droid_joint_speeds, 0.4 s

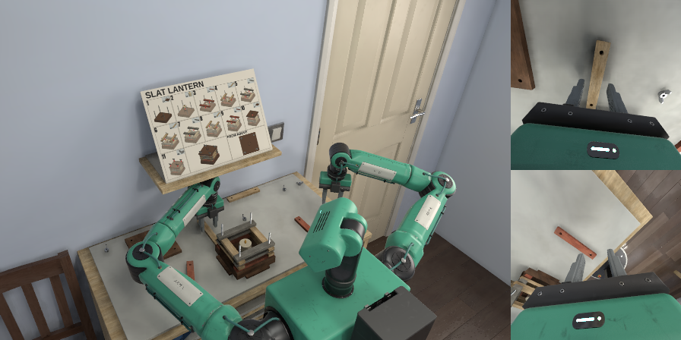R joints 116 70 -92 122 -70 105 -86, 439 -346 160, 0 0 -100, -65 -76 0, 44. L joints 91 20 -84 80 90 -97 59, 660 60 47, 0 0 -100, 0 -100 0, 44. Torso joints 532. Base. Camera -385 572 1139, 67 -46 -58, -54 -84 4

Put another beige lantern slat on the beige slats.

[0.00, 0.00, 0.00, 0.00, 0.00, 0.00, 0.00, 0.60, -0.03, 0.01, -0.01, 0.02, -0.03, 0.03, 0.02, 0.60, 0.000, 0.000, 0.000, 0.000]
